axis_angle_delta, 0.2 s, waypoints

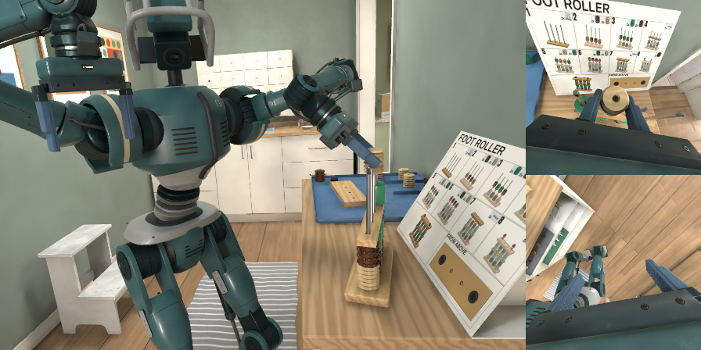R 259 -326 345, 0 0 -100, 0 -100 0, 110. L 527 120 245, 68 26 -68, 35 -94 0, 40. Base. Camera 841 -560 408, -66 71 -25, 74 67 -7

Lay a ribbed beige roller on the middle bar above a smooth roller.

left position: 0.0 0.0 -0.5; gripper: 3.1
